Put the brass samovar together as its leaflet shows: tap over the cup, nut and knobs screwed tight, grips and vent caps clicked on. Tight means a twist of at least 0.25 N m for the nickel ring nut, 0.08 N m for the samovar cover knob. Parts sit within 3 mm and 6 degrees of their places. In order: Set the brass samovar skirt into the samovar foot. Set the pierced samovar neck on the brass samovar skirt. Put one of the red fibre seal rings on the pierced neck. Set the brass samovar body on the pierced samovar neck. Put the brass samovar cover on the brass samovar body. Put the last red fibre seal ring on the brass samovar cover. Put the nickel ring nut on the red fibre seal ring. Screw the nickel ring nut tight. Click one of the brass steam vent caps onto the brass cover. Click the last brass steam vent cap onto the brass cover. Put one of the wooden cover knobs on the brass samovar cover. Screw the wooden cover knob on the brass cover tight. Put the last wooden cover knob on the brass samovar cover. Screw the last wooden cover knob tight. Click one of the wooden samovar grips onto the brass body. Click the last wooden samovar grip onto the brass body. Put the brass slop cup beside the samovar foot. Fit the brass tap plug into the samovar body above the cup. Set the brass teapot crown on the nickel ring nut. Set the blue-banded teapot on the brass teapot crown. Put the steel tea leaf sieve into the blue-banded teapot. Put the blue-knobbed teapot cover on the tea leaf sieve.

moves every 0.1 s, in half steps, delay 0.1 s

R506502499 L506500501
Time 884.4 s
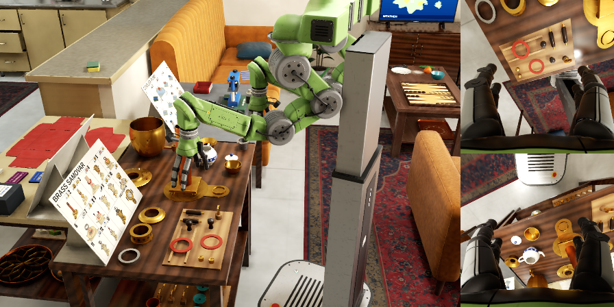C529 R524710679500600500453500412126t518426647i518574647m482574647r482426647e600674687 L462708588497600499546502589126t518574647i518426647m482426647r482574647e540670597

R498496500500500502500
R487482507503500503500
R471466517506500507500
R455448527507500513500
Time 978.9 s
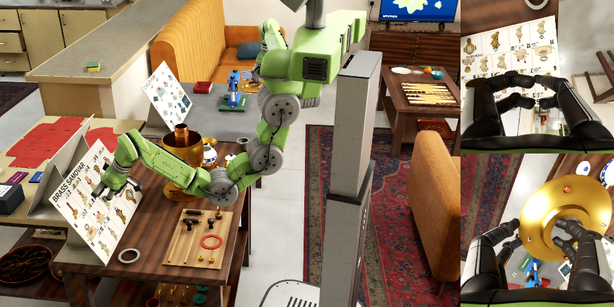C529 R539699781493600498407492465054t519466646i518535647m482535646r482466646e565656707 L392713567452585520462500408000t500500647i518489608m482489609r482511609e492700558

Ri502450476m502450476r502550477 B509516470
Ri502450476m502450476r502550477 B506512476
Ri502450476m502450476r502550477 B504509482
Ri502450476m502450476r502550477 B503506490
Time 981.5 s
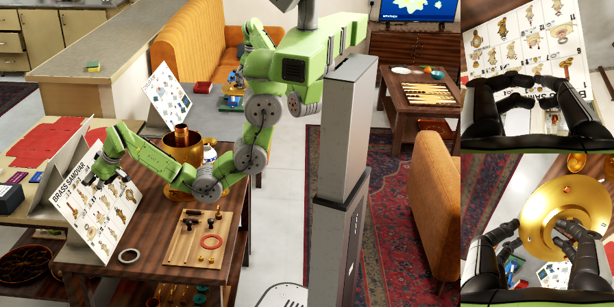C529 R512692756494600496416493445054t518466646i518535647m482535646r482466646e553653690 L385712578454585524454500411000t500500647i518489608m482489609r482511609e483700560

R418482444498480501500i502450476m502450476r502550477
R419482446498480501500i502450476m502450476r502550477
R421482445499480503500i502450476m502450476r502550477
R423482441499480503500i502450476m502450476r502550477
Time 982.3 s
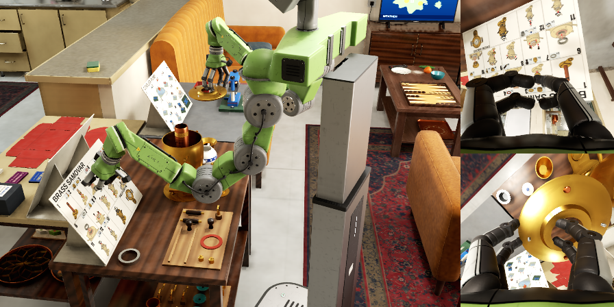C529 R475686731496600494437493423054t518466646i518535647m482535646r482466646e536648682 L385712578454585524454500411000t500500647i518489608m482489609r482511609e483701560

R449490414500480504500i502450476m502450476r502550477
R457494409499480505500i502450476m502450476r502550477
R464496405499478505500i502450476m502450476r502550477
R469498405499480503500i502450476m502450476r502550477
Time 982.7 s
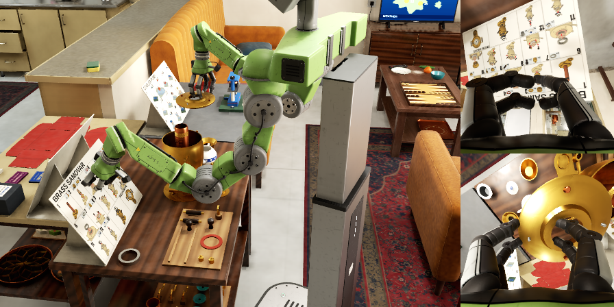C529 R464687712497600493449493414054t518466646i518535647m482535646r482466646e532650673 L385712578454585524454500411000t500500647i518489608m482489609r482511609e483701560

R469500405499480503500i502450476m502450476r502550477
R469502405498480504500i502450476m502450476r502550477
R472500410498482504500i502450476m502450476r502550477
R478502420498484504500i502450476m502450476r502550477
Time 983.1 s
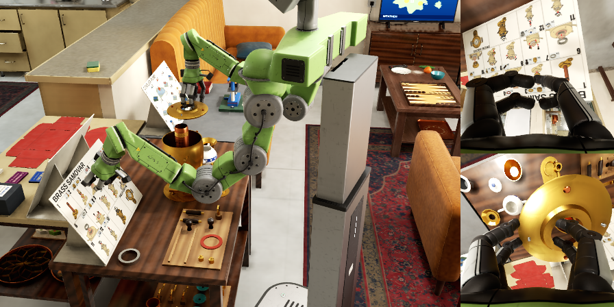C529 R456689692497600493463493407054t518466646i518535647m482535646r482466646e529652665 L385712578454585524454500411000t500500647i518489608m482489609r482511609e483701560

R483502433498486504500i502450476m502450476r502550477
R491502454498490501500i502450476m502450476r502550477
R499500475498494501500i502450476m502450476r502550477
R506500490i502450476m502450476r502550477
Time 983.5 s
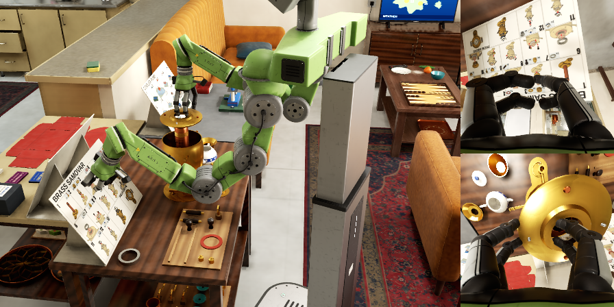C529 R451689679498600493472493404054t518466646i518535647m482535646r482466646e527653660 L385712578454585524454500411000t500500647i518489608m482489609r482511609e483701560

Ri502450476m502450476r502550477
Ri502450476m502450476r502550477
R509498499497500499500i502450476m502450476r502550477
R508498498i502450476m502450476r502550477
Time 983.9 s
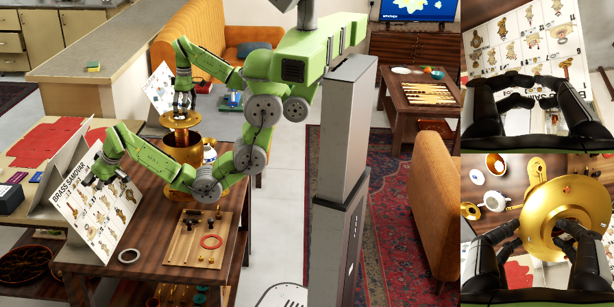C529 R451689678497600493472492404054t518466646i518535647m482535646r482466646e527653660 L385712578454585524454500411000t500500647i518489608m482489609r482511609e483701560

Ri502450476m502450476r502550477
Ri502450476m502450476r502550477
Ri502450476m502450476r502550477
R509502499i502450476m502450476r502550477 L508498502500502500500
R508512502498498501500i502450476m502450476r502550477 L518498510504508502500
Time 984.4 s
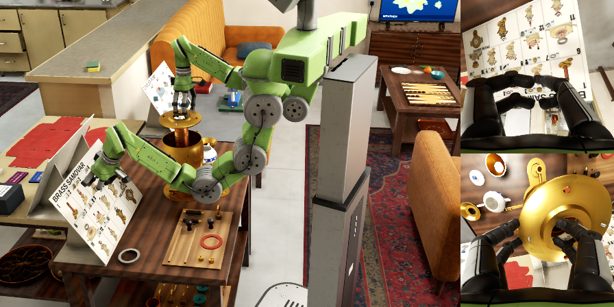C529 R451690678498600492472492404054t518466646i518535647m482535646r482466646e527653661 L385712578454585524454500411000t500500647i518489608m482489609r482511609e483701560

R508524502497496502500i502450475m502450475r502550476 L529498522508516505500
R508528502497496502500i502450475m502450475r502550476 L547498540513528506500
R509526504498496501500i502450476m502450476r502550477 L563494555518540508500
R510522501i502450476m502450476r502550477 L576494569524550509500
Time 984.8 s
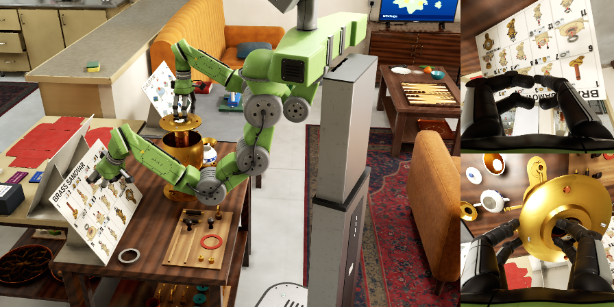C529 R450695679498600491475491404054t518466646i518535647m482535646r482466646e527658661 L392712585455581537440504420000t500500647i518489608m482489609r482511609e490704560

R511518498i502450475m502450476r502550476 L583496576527556510500
Ri502450475m502450476r502550476 L585496580527560510500
Ri502450475m502450476r502550476 L586496582527560510500
Ri502450476m502450476r502550477 L587496583528560509500
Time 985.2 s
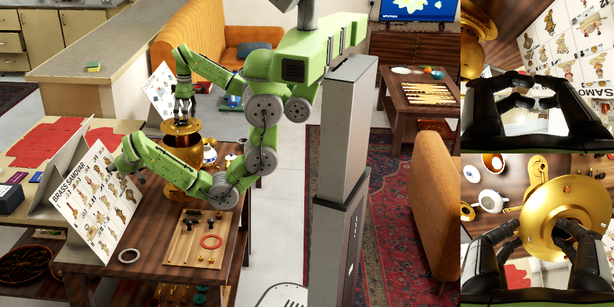C529 R451698679498600491475491404054t518466646i518535646m482535646r482466646e527660661 L409710603471569566413509452000t500500647i518489608m482489609r482511609e498708560

Ri502450476m502450476r502550477 L584496583528560509500
Ri502450475m502450475r502550476 L582496584528560509500
Ri502450475m502450475r502550476 L580496580527556510500
Ri502450475m502450475r502550476 L571496569524550509500
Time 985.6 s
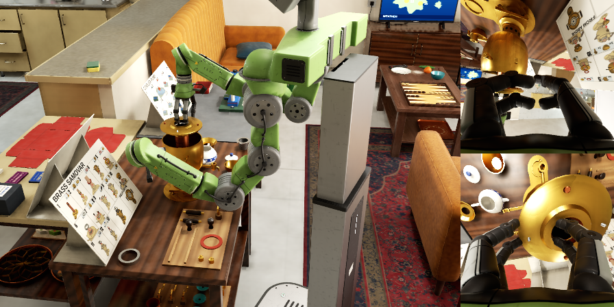C529 R451698679498600491475491404054t518466646i518535646m482535646r482466646e527660661 L427709622499553585400507495000t500500647i518489608m482489609r482511609e501709563

Ri502450476m502450476r502550477 L561496559520542507500
Ri502450475m502450476r502550476 L547498551515530505500
Ri502450475m502450475r502550476 L535498542509520504500
Ri502450475m502450475r502550476 L524498537505512501500
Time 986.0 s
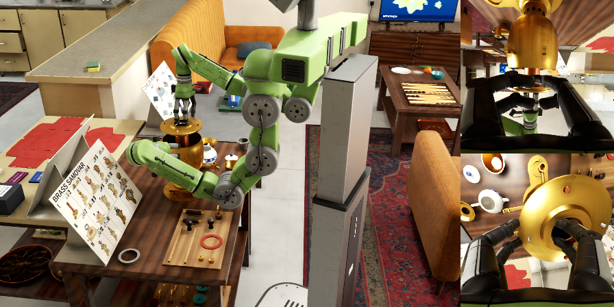C529 R451698679498600491475491404054t518466646i518535646m482535646r482466646e527660661 L438708636520543588402501522000t500500647i518489608m482489609r482511609e500709566

Ri502450475m502450475r502550476 L519500535
Ri502450475m502450475r502550476 L517500536
Ri502450475m502450475r502550476 L514500536
Ri502450475m502450475r502550476 L512500528
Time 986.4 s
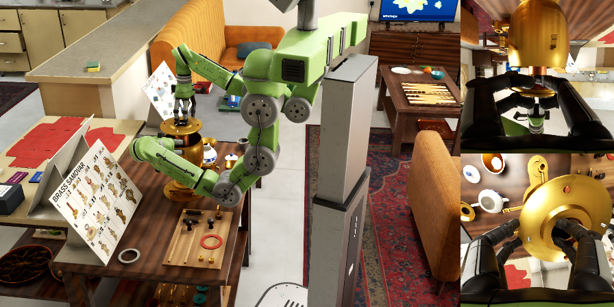C529 R451698679498600491475491404054t518466646i518535646m482535646r482466646e527660661 L441708644523541588403500526000t500500647i518489608m482489609r482511609e500709568

Ri502450475m502450475r502550476 L510500520
Ri502450475m502450475r502550476 L508498509
Ri502450475m502450475r502550476 L505500501
Rt500536487i502450475m502450475r502550476
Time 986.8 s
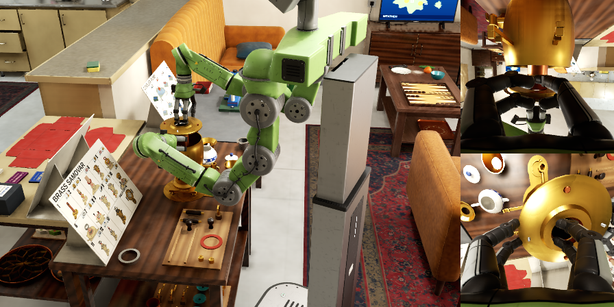C529 R451698679498600491475491404054t518466646i518535646m482535646r482466646e527660661 L442707648523541588403500526000t500500647i518489608m482489609r482511609e501709569

Ri502450475m502450475r502550476
R508504498500500500500t500527493i501462486m501462486r501538487
Rt499508499i500488498m500488498r500512498
Rt500499500i500500501m500501500r500500501
Rt500499500i500501500m500501500r500499500
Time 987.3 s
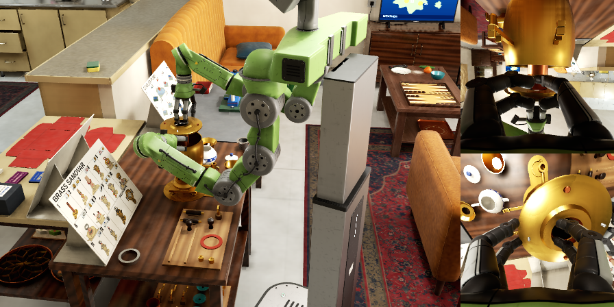C529 R451698679498600491475491404056t519464646i518536647m482536646r482464646e527660661 L443708648523541588403500526000t500500647i518489608m482489609r482511609e501709569

Rt500499500i500502500m500501500
Rt500499500i500503500m500501500r500499500
Rt500495500i500507500m500505500r500495500
Rt500494500i500508500m500507500r500493500
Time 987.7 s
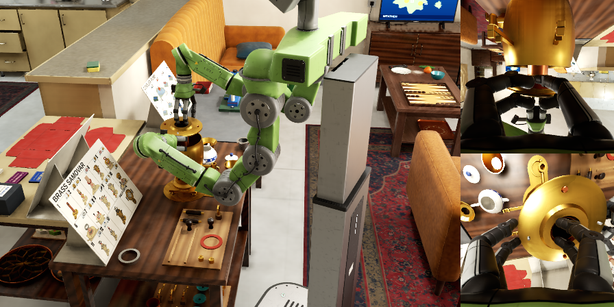C529 R451698679498600491475490404060t519462646i518538647m482538646r482462647e527660661 L443708648523541588403500526000t500500647i518489608m482489609r482511609e501710569

Ri500508500m500508500r500495500
Rm500505500
Rm500501500
Ri500501500m500498500
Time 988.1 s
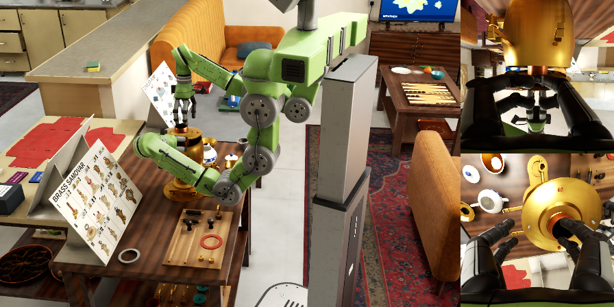C529 R450698679498600491475490404074t519456646i518546646m482545647r482457647e527660661 L442708648523541588403500526000t501500647i518489608m482489609r482511609e501710569

Rm500498500
Ri500499500 Lt498501499
R509498499i500498500
R509490499 Lt498503500
R508480498 L503500498t498500500
R508472498 L503508498t498501500
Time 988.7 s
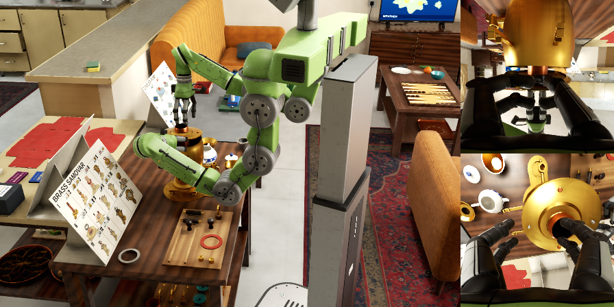C529 R451696679498600491475490404073t519456646i518545646m482544647r482457647e527658661 L443708648523541588403500526000t501501647i518489608m482489609r482511609e501710569

R508470498 L502516496t498500499
R508470498 L501518495502500499500t499501499
R508470498 L501516490t499500499
R508476498 L500510484t500503501
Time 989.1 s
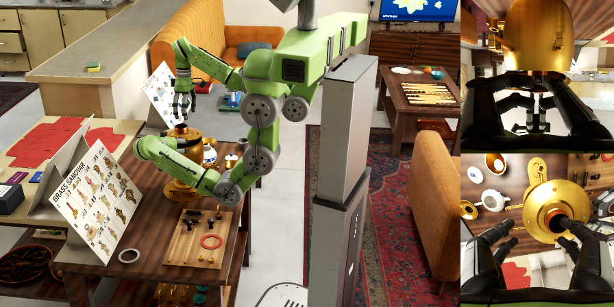C529 R450690679498600491475491404073t519456646i518545646m482544647r482457647e526652661 L442711648524540588403500526000t499499645i518489608m482489609r482511609e502710568

R508482498 L499506482t500499499
L499504482t500503500
R509494499 L500506481t500503501
L500504481t500501500
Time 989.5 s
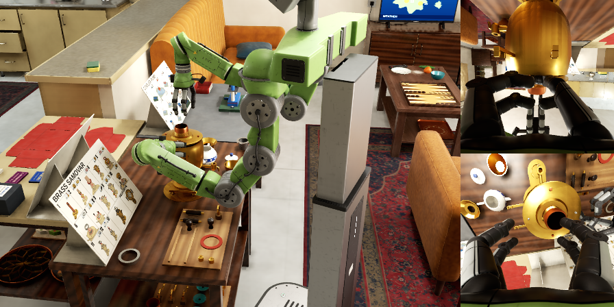C529 R450687679499600491475490404073t519456646i518545646m482544647r482457647e526650661 L441712644523540588403500526000t500501646i518489608m482489609r482511609e502710567

R508496498 L498502478t499500500
L495500473t500499500
L492494467497498499500t500499501
L483482459495490499500
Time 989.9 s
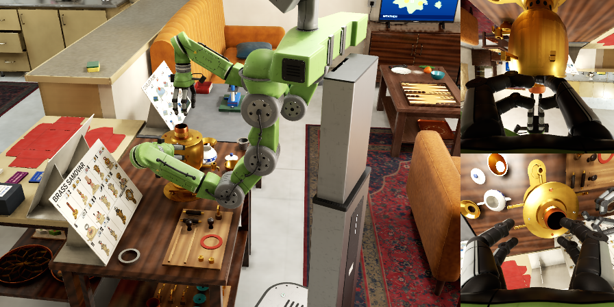C529 R451687679498600491475490404073t519456646i518545646m482544647r482457647e526650661 L440712639523541588403500525000t500501646i518489608m482489609r482511609e501710566

L474474453493484497500t500499500
L469482451491478496500
L469494456488476496500
L479500468491482496500
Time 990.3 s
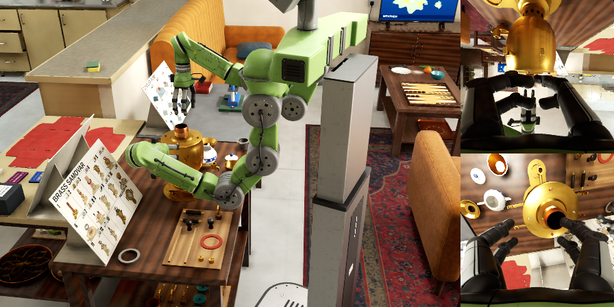C529 R450687679498600491475490404073t519456646i518545646m482544647r482457647e526650661 L433708629512545588401504512000t500500647i518489608m482489609r482511609e501709563

L489500481495488499500
hold
L501500497
hold
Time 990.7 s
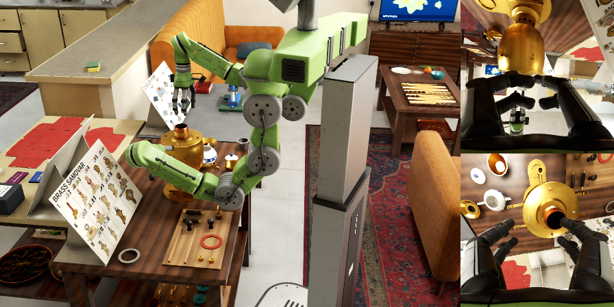C529 R450686679498600491475491404073t519456646i518545646m482544647r482457647e526650661 L430708626506548587400506504000t500500647i518489608m482489609r482511609e501709563

hold
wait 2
R511500498 L506500499
R512500500
hold
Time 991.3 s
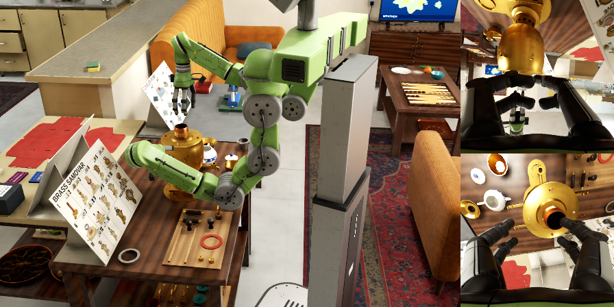C529 R451687679498600491475491404073t519456646i518545646m482544647r482457647e526650661 L430709626506548587400505504000t500500647i518489608m482489609r482511609e501709563

hold
hold
Lt502505502i500499505m500499505r500501505
Lt505524507i500489523m500489523r500511523
Lt510547507i500464538m500464537r500536537
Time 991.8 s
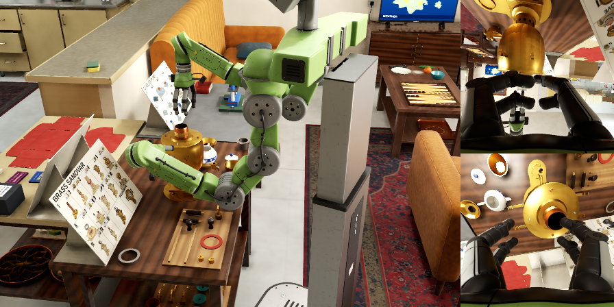C529 R451687679498600491475491404073t519456646i518545646m482544647r482457647e526650661 L430709626506548587400505504000t501503648i518488612m482488612r482512612e501709563

Lt514559499i500448531m500447530r500552530
Lt510546494i500454514m500454514r500546514
Lt506528493i500472501m500473502r500527502
Lt504512496i500486498m500487498r500513498
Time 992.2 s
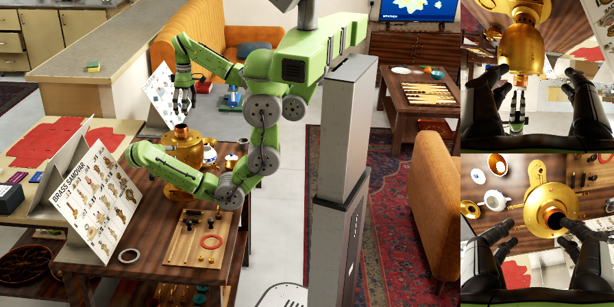C529 R451687679498600491475491404073t519456646i518545646m482544647r482457647e526650661 L430708626506548587400505504116t515566649i518435648m482435648r482565648e501709563

Li500494499m500494499r500506499
Rt500501500r500501500 Lt502501499
R515504491502498503500t500506500i500494500m500494500r500506500 L503498489499496498500
R528508481506496506500t500512500i500488500m500488500r500512500 L501494474499492498500
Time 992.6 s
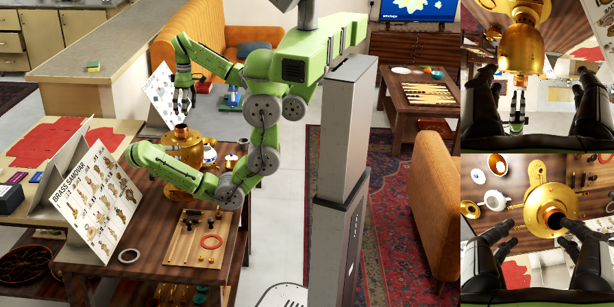C529 R451687679498600491475491404072t519457646i518544646m482544647r482457647e527651661 L430708626506549587400506504126t518574647i518426647m482426647r482574647e501709563

R543516467509494511500t500512500i500488500m500488500r500512500 L499488447498484497500
R552520467515490514500t500512500i500488500m500488500r500512500e520576483 L494484420495474496500e482492497
R559524481527484514500t500512500i500488500m500488500r500512500 L492480400495466496500
R558516477526484517500t500511500i500488500m500488500r500512500 L488478391495462496500
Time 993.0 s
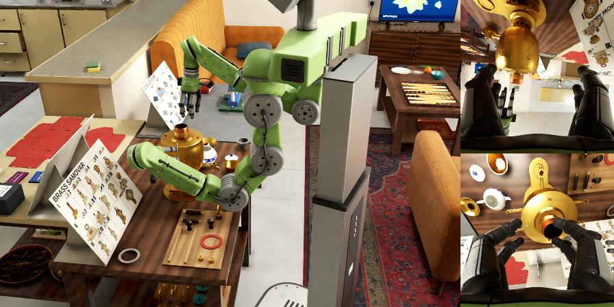C529 R459692674490600500482498402042t519472647i518530647m482530647r482471647e539666655 L428706613494551586401508488126t518574647i518426647m482426647r482574647e505709559

R547504454507492516500t500505500i500495500m500495500r500505500e508526493 L485478385494462494500e485498479
R531500442492500510500t500503500i500495500m500495500r500504500 L484478384493460492500
R512498458493502504500t500503499i500496499m500496499r500505499e480512502 L484476384493460492500
R503512482498500497500t500507498i500491497m500491497r500510497 L486476383493462492500
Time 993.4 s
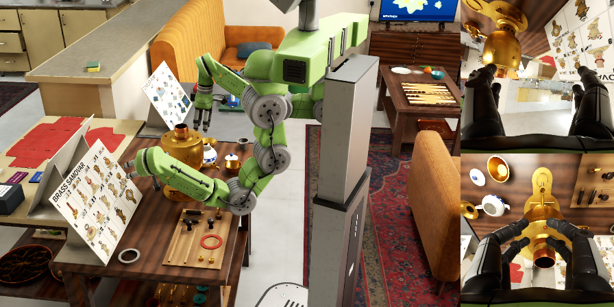C529 R468701665488599502487501401025t519480647i518521647m482521647r482479647e548674651 L425701588472555579409512459126t518574646i518426647m482426647r482574647e508709554

R503540493497498488500t500501500i500498500m500498500r500502500 L486476383491462493500
R507552496497500488500t500498501i500501501m500501501r500497501 L485476385491460493500
R508536498499500494500 L485476385494460494500
R509526499t500499501m500501501r500499501 L487476384494460494500
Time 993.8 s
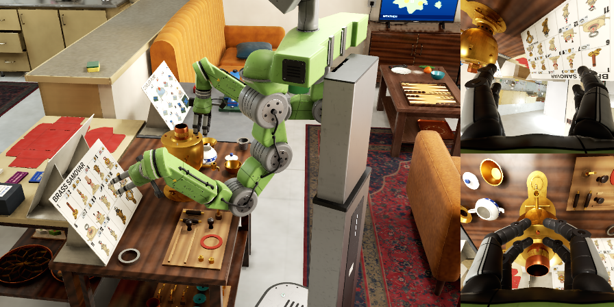C529 R467707664493600502487501401020t519482646i518518646m482518646r482482646e546676651 L420696563454560565426513435126t518574646i518426647m482426647r482574647e506706548

R509516499t500505500i500496500m500496500r500505500 L487474384491460493500
Rm500495500 L487474384491460493500
Rt500506500i500495500m500495500r500506500 L485474385491460493500
R506504499t500505500i500496500m500495500r500505500 L485474385491458493500
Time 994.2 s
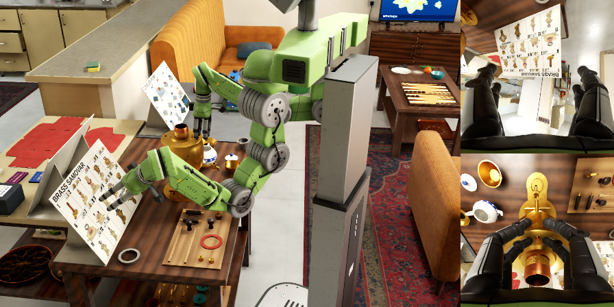C529 R468709664494600501487501401014t519486646i518515646m482515647r482486647e546678651 L417691538440566546448513415126t518574646i518426647m482426647r482574647e502701540

Rt500505500i500496500m500495500r500505500 L484474386492458495500
Rt500505500i500495500m500495500r500506500 L484476386492460495500
R507502500t500505500i500495500m500495500r500505500 L484474386491460493500
R508502502t500504500i500495500m500495500r500501500 L484474386491458493500
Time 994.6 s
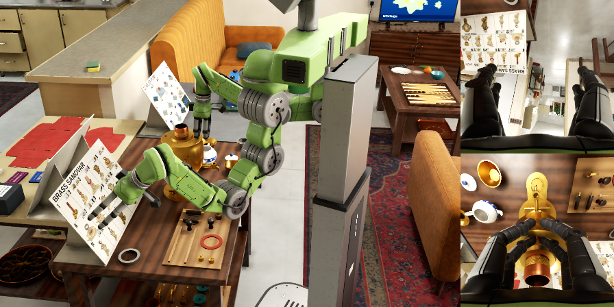C529 R468709664494600501487501401002t519492647i518510646m482510647r482491647e546678651 L413686512433571524476510403126t518574646i518426647m482426647r482574647e497695531

R508502505i500495500m500500499 L485474388492458495500
R508504505t500501499i500498499m500496498r500504498 L485474388492458495500
Rt500505497i500494496m500491496r500509496 L484474391491460493500
Rt500506497i500492496m500489496r500510496 L484476395492462495500
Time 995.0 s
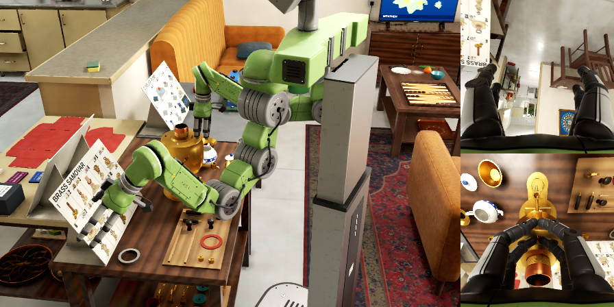C529 R468709664494600501487500401000t519494647i518508647m482510647r482493646e546678651 L409681487433575500506506400126t518574646i518426647m482426647r482574647e491688522

L486478410493466497500
Ri500493497 L489482427493472497500
Rt500506498i500492497m500491496r500508497 L493488449493480497500
Rt500507497i500491496m500489495r500509496 L496492470495486499500
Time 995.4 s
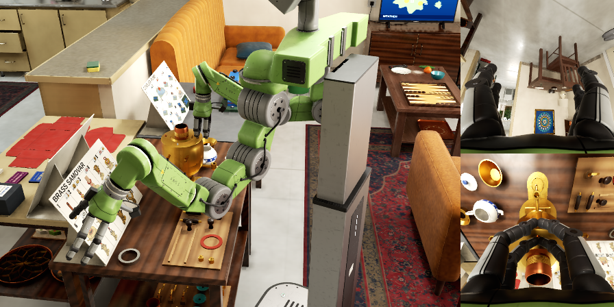C529 R468709664493600501487500401000t519495646i518507646m482507646r482495646e546678651 L406677468438577483528502404126t518574646i518426647m482426647r482574647e487682516

Ri500489495m500488494r500510495 L499494487
Rt500508496i500488494m500487494r500512494
hold
L504500500
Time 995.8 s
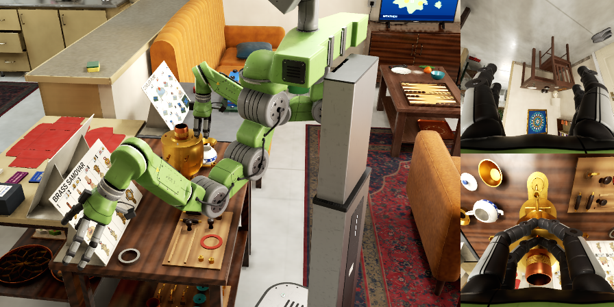C529 R468709665493600501487500401000t519496646i518507646m482507646r482496645e546678651 L405677465439577479532500405126t518574646i518426647m482426647r482574647e486682515

hold
R507504500t500505497i500491496m500490495r500508496
Rt500495499i500502499m500501498r500497499
R507500500t500484500i500513500m500512500r500485501
R507494500t500483501i500516501m500515501r500482502
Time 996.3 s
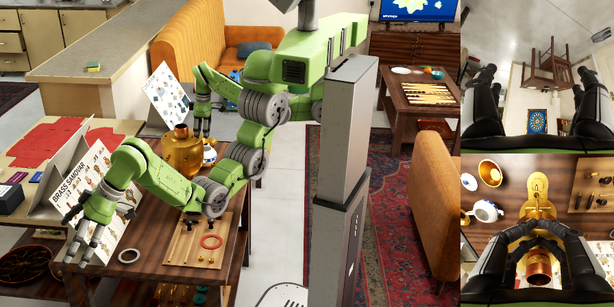C529 R468709665494600501487501401004t519489645i518510645m482510645r482492645e546677651 L405677465439577479532500405126t518574646i518426647m482426647r482574647e486682515

R512484497499502503500m500514501
R520474490500502507500t500498501i500503501m500504501r500496501
R519476473501504509500t500497500i500504500m500504500r500496500
R510486447501510506500t500492500i500509500m500508500r500491500
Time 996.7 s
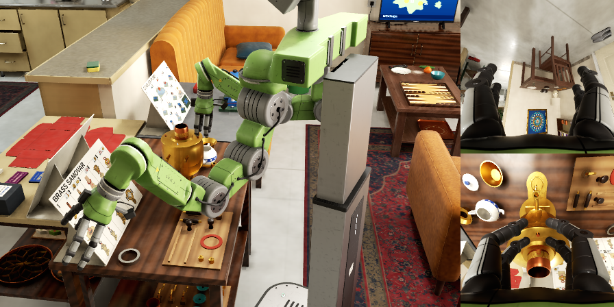C529 R469704662489599501485500401027t519478647i518521647m482522647r482479647e549676650 L405677465439577479532500405126t518574646i518426647m482426647r482574647e486682515

R502500422502516503500t500486500i500514500m500514500r500486500
R497508402501518502500t500483500i500517500m500517500r500483500
R500512391498518501500t500483500i500518500m500518500r500482500
R507510386497518499500t500485500i500516500m500516500r500484500
